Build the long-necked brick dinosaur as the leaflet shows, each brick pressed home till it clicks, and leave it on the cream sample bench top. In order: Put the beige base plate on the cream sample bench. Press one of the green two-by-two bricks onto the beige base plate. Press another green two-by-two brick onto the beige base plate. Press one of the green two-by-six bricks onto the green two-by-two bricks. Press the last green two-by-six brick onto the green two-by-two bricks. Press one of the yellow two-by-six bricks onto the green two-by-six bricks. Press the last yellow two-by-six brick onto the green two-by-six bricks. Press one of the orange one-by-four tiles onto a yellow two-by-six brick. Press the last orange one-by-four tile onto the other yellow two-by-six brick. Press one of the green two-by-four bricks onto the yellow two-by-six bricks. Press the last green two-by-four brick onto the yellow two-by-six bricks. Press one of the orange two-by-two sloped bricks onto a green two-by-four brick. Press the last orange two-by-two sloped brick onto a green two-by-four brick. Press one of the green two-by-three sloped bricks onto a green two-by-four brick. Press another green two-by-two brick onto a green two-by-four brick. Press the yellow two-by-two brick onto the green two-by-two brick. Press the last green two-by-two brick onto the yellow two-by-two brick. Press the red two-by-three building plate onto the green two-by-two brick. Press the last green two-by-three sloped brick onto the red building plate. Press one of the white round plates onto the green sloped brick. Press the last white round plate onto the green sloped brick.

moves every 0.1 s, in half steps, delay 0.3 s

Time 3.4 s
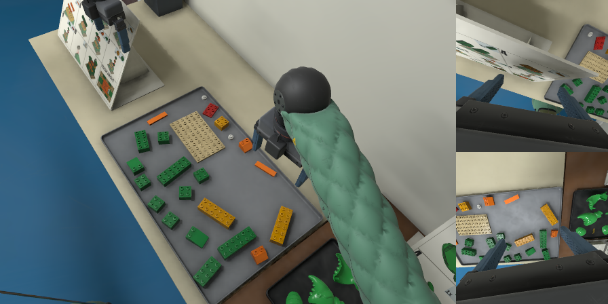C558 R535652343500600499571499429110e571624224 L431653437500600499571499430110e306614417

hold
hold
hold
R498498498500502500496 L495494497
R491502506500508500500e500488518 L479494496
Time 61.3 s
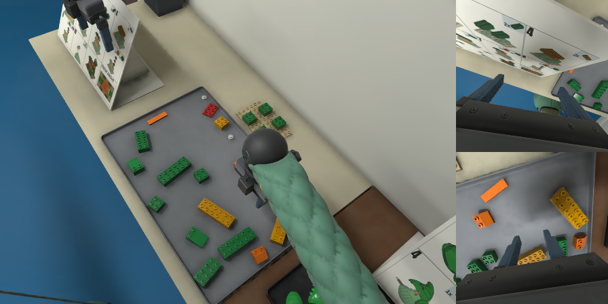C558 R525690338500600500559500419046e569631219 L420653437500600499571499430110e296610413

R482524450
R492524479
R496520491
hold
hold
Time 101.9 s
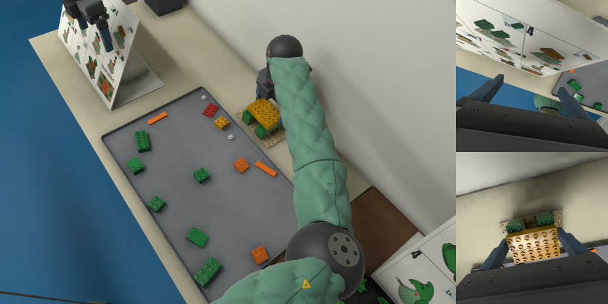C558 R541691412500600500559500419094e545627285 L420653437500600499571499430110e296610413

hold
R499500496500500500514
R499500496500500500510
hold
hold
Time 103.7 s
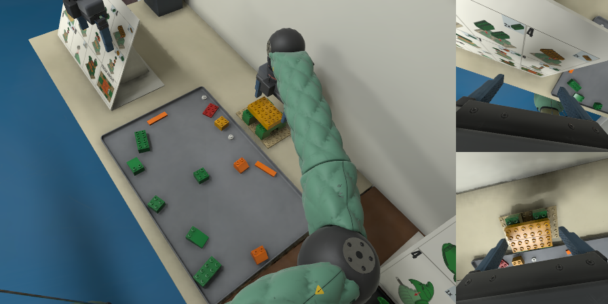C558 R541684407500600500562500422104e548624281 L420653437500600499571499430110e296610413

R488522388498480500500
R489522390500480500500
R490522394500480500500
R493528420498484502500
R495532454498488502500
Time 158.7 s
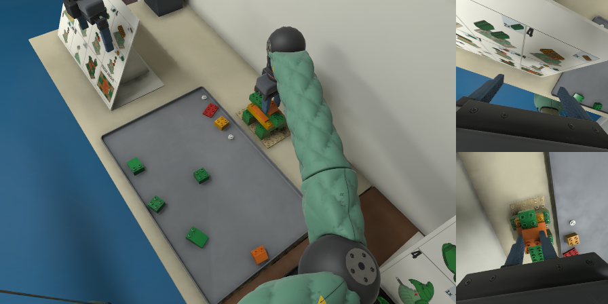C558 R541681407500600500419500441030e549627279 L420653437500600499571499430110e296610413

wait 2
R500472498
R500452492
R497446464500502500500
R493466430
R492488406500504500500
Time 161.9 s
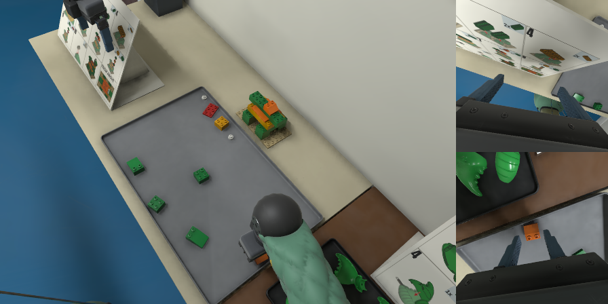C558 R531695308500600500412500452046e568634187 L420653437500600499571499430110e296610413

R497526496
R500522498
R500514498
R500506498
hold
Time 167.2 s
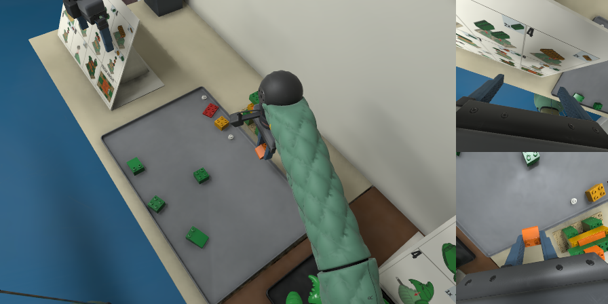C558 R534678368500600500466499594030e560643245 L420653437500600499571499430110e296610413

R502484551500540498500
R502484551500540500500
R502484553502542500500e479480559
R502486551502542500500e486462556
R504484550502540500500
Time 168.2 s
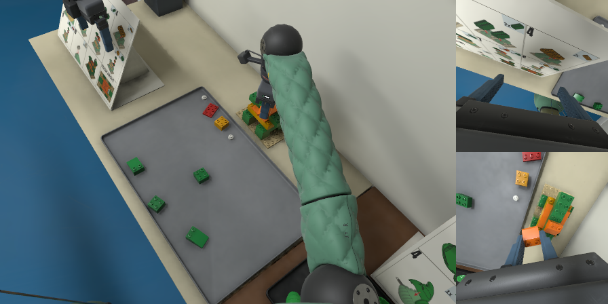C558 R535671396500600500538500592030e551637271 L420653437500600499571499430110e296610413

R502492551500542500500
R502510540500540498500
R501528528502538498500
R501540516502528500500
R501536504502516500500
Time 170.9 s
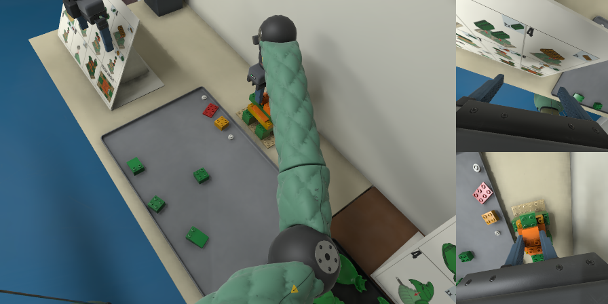C558 R535679413500600500581500559030e539638287 L420653437500600499571499430110e296610413

R501502496
R501502496
R499502496
R500502498
R500506498
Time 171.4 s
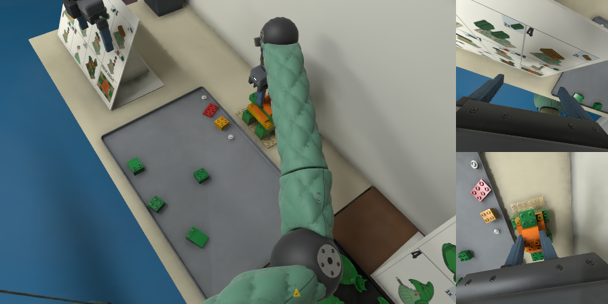C558 R536680411500600500581500558030e540639285 L420653437500600499571499430110e296610413

R500510498
R499512496
R499514496
hold
hold
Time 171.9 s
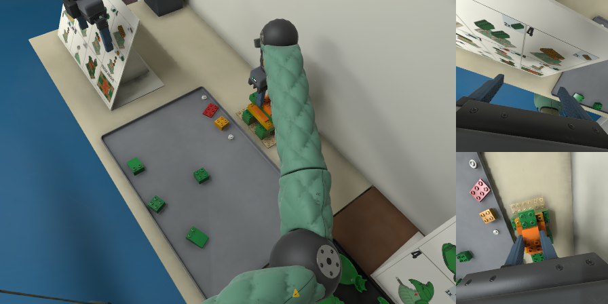C558 R536681411500600500581500558030e540639285 L420652437500600499571499430110e296610413

R499504496
R499498496
hold
hold
hold
R499498496500500500516
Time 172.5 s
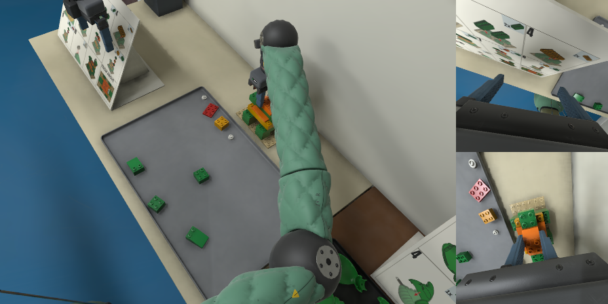C558 R536681411500600500581500558030e540640285 L420653437500600499571499430110e296610413

hold
hold
hold
hold
hold
R499474496500498500500
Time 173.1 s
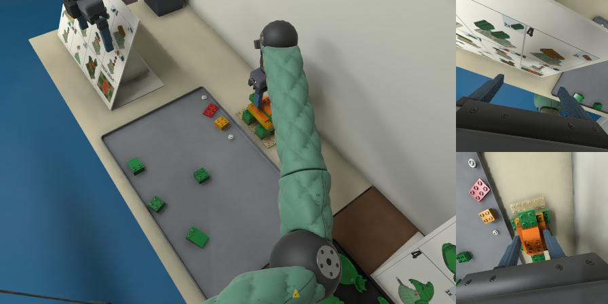C558 R536681411500600500581500558046e540640285 L420653437500600499571499430110e296610413

R499452496500494500500
R496444491502482500500
R492458481500470500500
R486476470500460500500
R483490463500458500500
R482500459500458500500
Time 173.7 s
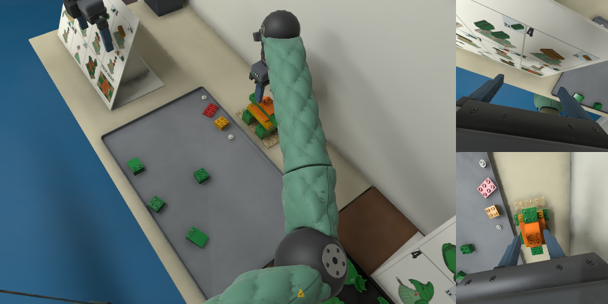C558 R536673410500600500574499567046e542636284 L420653437500600499571499430110e296610413

R480504459500458500500
R480506459500460502500
R480506459500460502500
R481506457500460500500
R481506457500458500500
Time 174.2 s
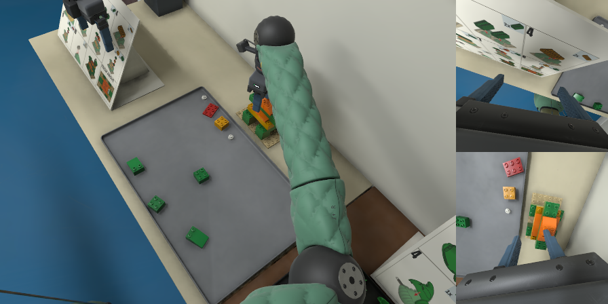C558 R532673402501600501548499588046e547636278 L420653437500600499571499430110e296610413

R482504459498458500500
R482504461498460500500
R480504459500460500500
R481506457500460500500
R479504457500460502500
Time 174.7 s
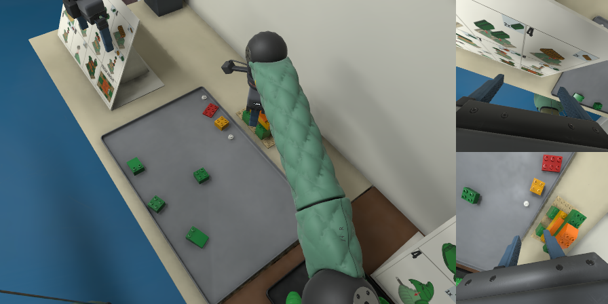C558 R527675392500600500513500599046e551638269 L420653437500600499571499430110e296610413

R482504459500460502500
R480504459500460500500
R480506459500458500500
R479506457500458500500
R481506457500460500500
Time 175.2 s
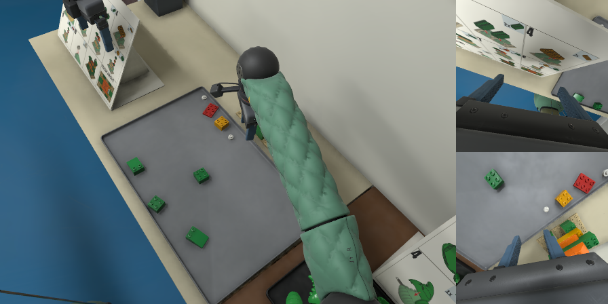C558 R522677381500600501474499597046e556638260 L420653437500600499571499430110e296610413

R482506459500460500500
R482506459500460500500
R482506459498458500500
R482504459498458500500
R480504459500460502500
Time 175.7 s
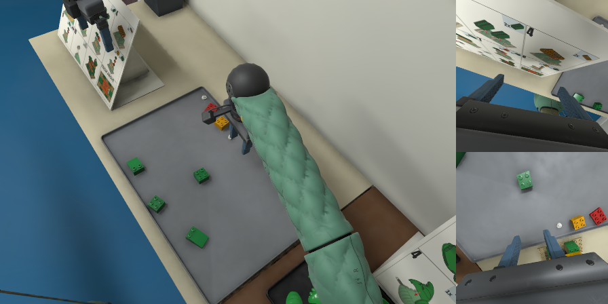C558 R517679372500600501445499583046e559638254 L420653437500600499571499430110e296610413

R480504459500460502500
R481506457500460500500
R482504459500460500500
R482506459500460500500
R480506459500460500500
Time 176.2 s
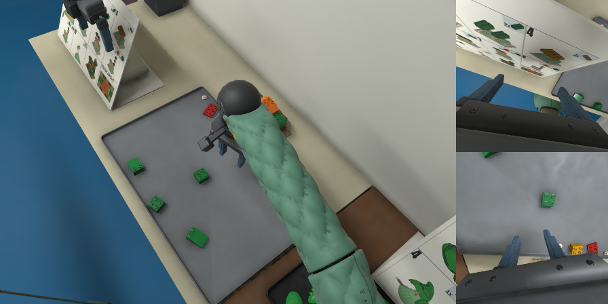C558 R513681362500600500418499558046e561637246 L420653437500600499571499430110e296610413

R480504459500460500500
R482504459500458500500
R480504459500460502500
R480506459498460500500
R482506459498460500500
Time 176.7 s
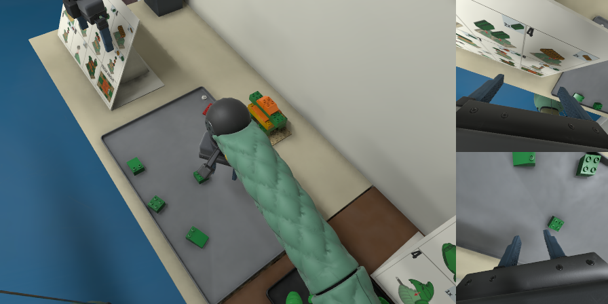C558 R508683352500600501403500525046e564637240 L420653437500600499571499430110e296610413

R480504461500460500500
R480504459500460500500
R482506459500460500500
R482506459500460502500
R480504459500458502500
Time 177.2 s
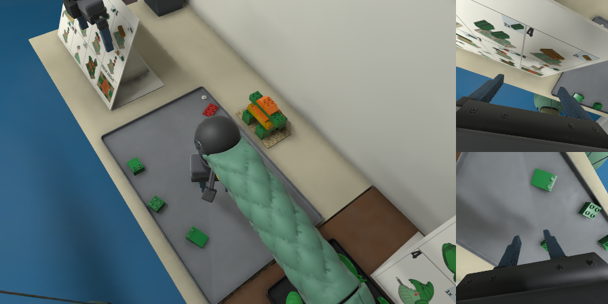C558 R502685341500600500401500486046e566635233 L420653437500600499571499430110e296610413

R480504459500458500500
R480504459500460500500
R482506459500460500500
R482504459500460500500
R481506457500460500500
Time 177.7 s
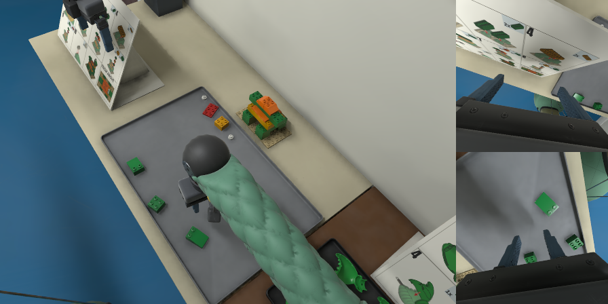C558 R498687333500600500411500454046e567635228 L420653437500600499571499430110e296610413

R480506459500460500500
R480512461500458500500
R485516466500460500500
R489520476498468500500
R495516487500478500500
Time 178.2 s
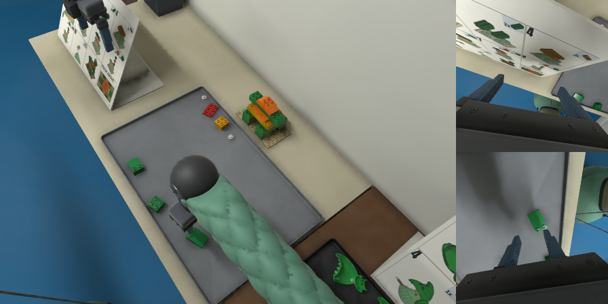C558 R493689323500600500433500426046e568634222 L420653437500600499571499430110e296610413

R499514494500488500500
R499514496
hold
hold
hold
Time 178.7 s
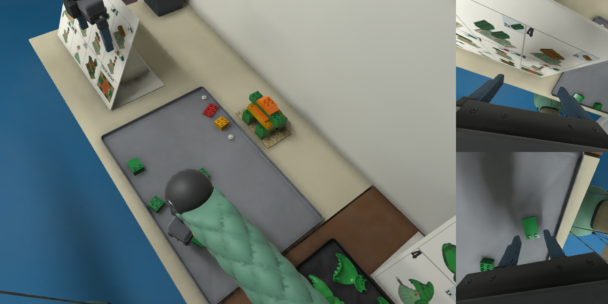C558 R491694319500600500450500413046e568634219 L420653437500600499571499430110e296610413

hold
R502510500
R502524500
R502528498
R502522498
R500514498
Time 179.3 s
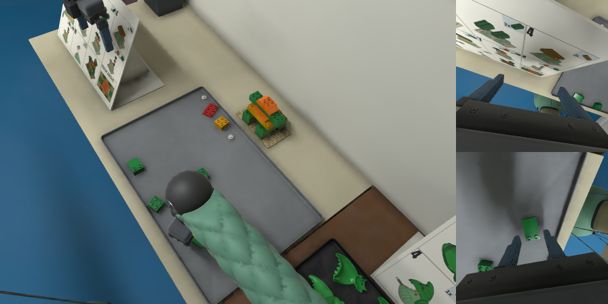C558 R491696319500600500450500413046e568635219 L420653437500600499571499430110e296610413

R498508498
hold
hold
hold
hold
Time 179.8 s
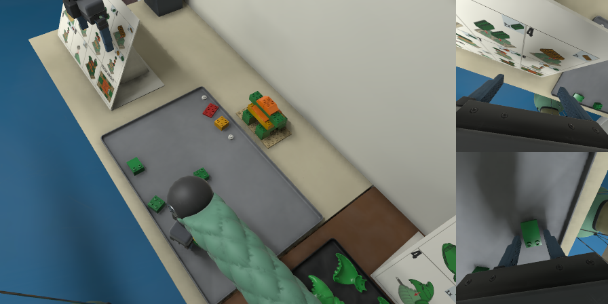C558 R491701319500600500450500413046e567638219 L420653437500600499571499430110e296610413

hold
R502500498
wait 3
R500498498500500500460
R500498498500500500460
R500498498500500500460
R500496498500500500460
R500496498500500500490
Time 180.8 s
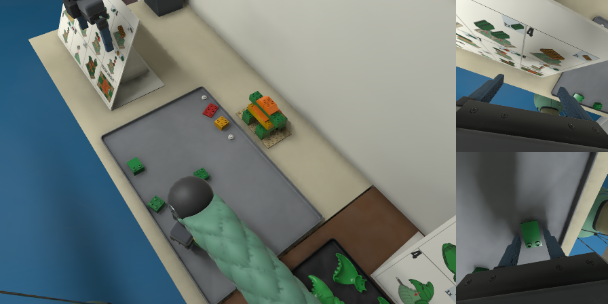C558 R491701319500600500450500413046e567638219 L420653437500600499571499430110e296610413

R500498498502500500490
R500498498502500500490
R499498496
hold
hold
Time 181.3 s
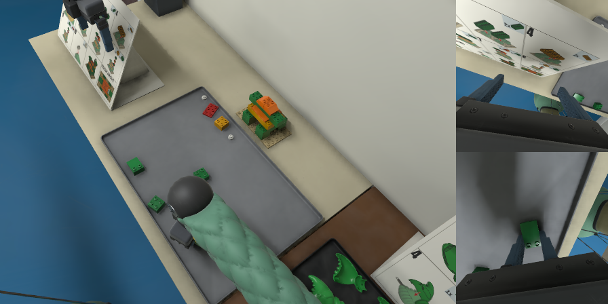C558 R491701319500600500450500413030e567638219 L420653437500600499571499430110e296610413

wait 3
R502474502500502500500
R508452509500506500500
R522436530500508502500
R539440554500510500500
R553452575500512500500e503470546
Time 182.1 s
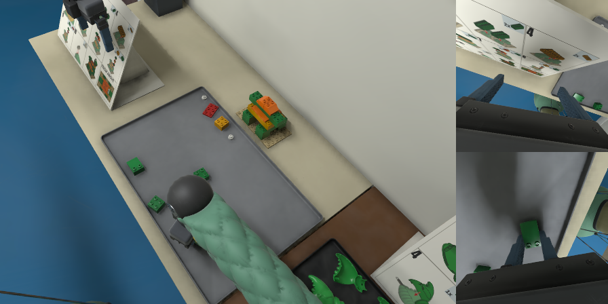C558 R491698320500600500449500414030e567638219 L420653437500600499571499430110e296610413

R557468583500512500500
R560474586500512500500
R563474585502512500500
R563474585502512500500
R560476580502512500500
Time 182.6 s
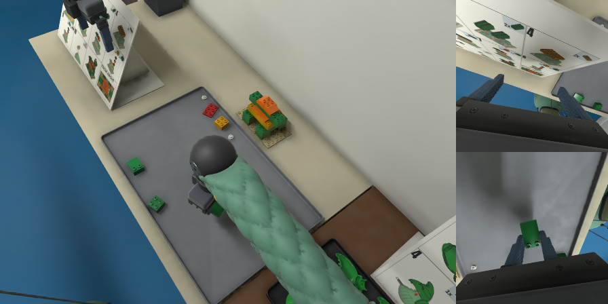C558 R503687336499600499441499419030e568630227 L420653437500600499571499430110e296610413

R559474584500512500500
R559474582502512498500
R561474582502512498500
R561474582502512498500
R563474583502514500500
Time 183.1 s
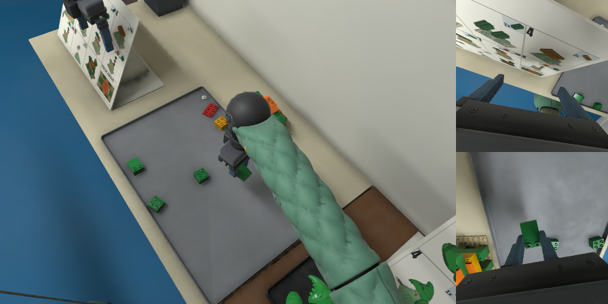C558 R519681359499600499433499426030e567627239 L420653437500600499571499430110e296610413

R559474582502512500500
R559476584502512500500
R559476584500512498500
R559480582502512498500
R556486577502512498500
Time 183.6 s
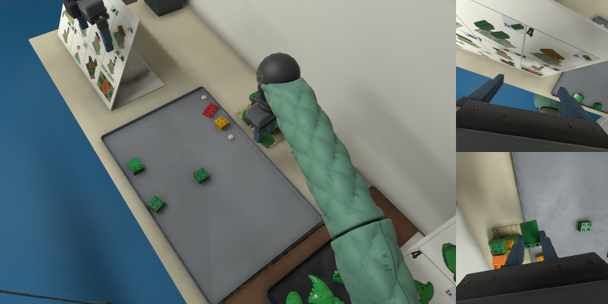C558 R536675383499600500424499435030e562622258 L420653437500600499571499430110e296610413

R539510552
R517530523502504500500
R504536501
R501520496
hold
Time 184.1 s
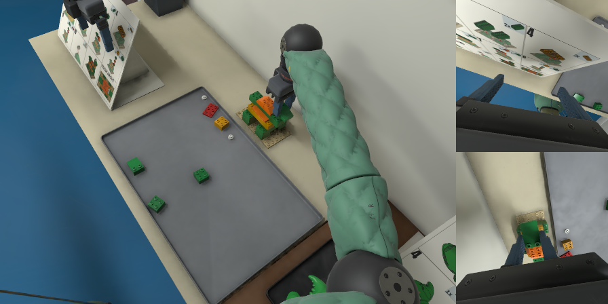C558 R547674398499600499419499441030e556619271 L420653437500600499571499430110e296610413

hold
R498498498
hold
hold
hold
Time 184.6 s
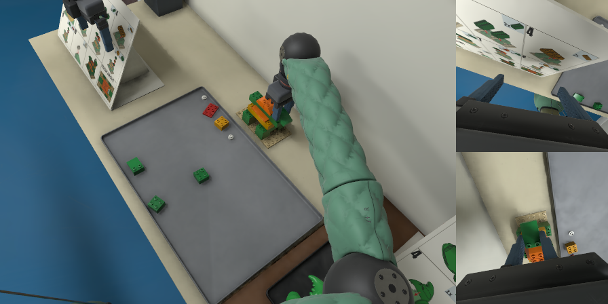C558 R547679399499600500419500441030e555621271 L420653437500600499571499430110e296610413

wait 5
R496498501500502500500
R495500505
R493502505
R496502501
R500502498
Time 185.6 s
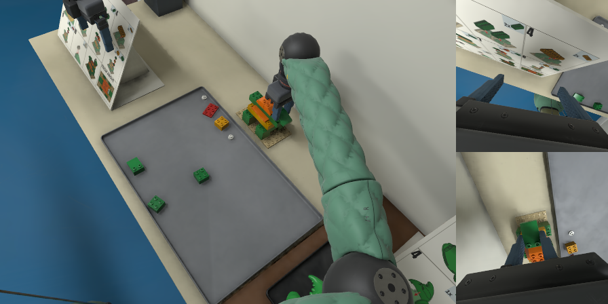C558 R547679399499600500419499441030e555622271 L420653437500600499571499430110e296610413

R502502498
R500504498
R499504496
R499506496
R499512496
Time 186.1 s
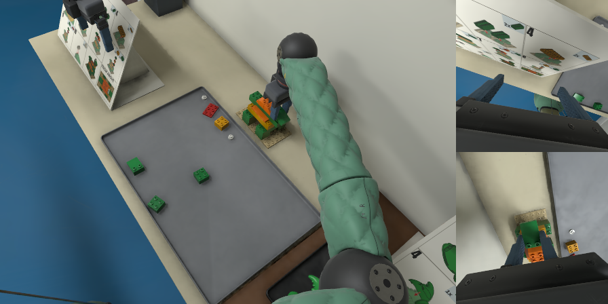C558 R546680400499600500419499442030e554622272 L420653437500600499571499430110e296610413

R499514496
R499514496
R499510496
hold
R499504496
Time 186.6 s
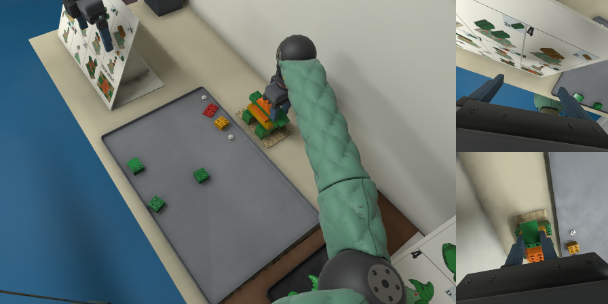C558 R546681400500600500419500442030e554623272 L420652437500600499571499430110e296610413

R499498496
hold
hold
hold
R499498496500500500516
hold
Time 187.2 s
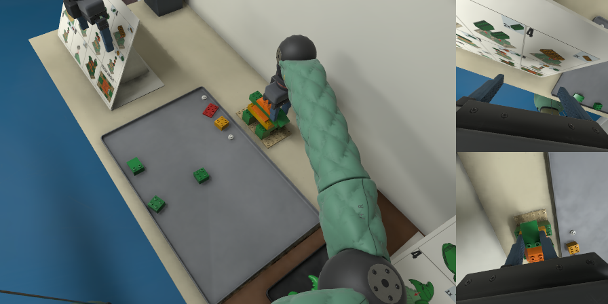C558 R546681400499600500419500442030e554623272 L420653437500600499571499430110e296610413

hold
hold
hold
hold
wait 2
R500472498
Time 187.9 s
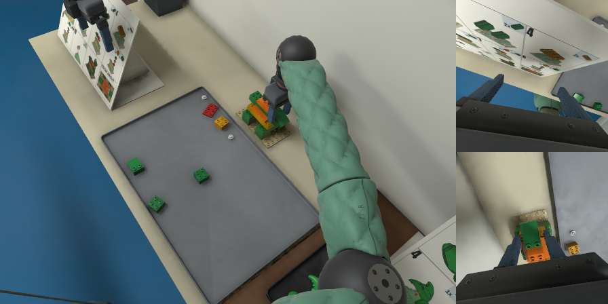C558 R546682400499600500419499442046e554623272 L420653437500600499571499430110e296610413

R497452494
R473452477
R447474457
R426496443500502500500
R418516436
R416528435
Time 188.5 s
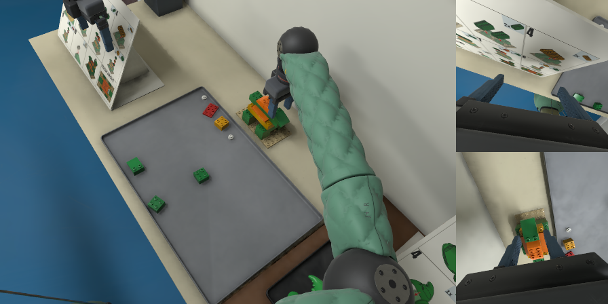C558 R542675397499600500419500442046e557620269 L420653437500600499571499430110e296610413

R414530435
R414528437
R412530436
R414530433500502500500
R416528435
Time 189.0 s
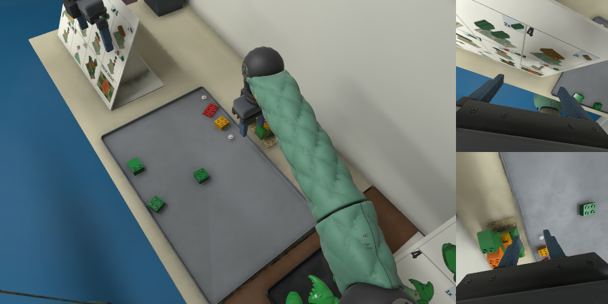C558 R524679383500600500418500442046e559625261 L420653437500600499571499430110e296610413

R416528433
R418528436
R438532451
R464536470
R485530487
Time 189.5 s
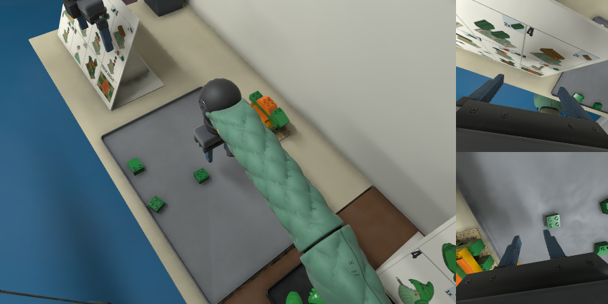C558 R502687368500600501418501443046e560632255 L420653437500600499571499430110e296610413

R495520495
R500506498
hold
hold
hold
